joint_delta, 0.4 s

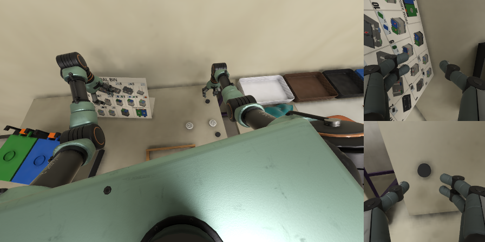R joints 37 13 43 11 -80 -85, 587 -369 93, 1 0 -100, 26 97 0, 51, tips 0 -35 145, 12 34 146, -12 33 146. L joints 43 6 64 5 -107 -37, 624 285 256, 0 0 -100, -82 57 0, 51, tips 0 35 146, 12 -34 147, -12 -33 147. Torso joints 853. Base. Camera 113 -17 831, 40 -11 -91, -27 -96 0

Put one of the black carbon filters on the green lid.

R495502513502492501501t500500500i500500500m500500500 L500500505500494501501t500500500i500501500m500500500 T460 B500500500
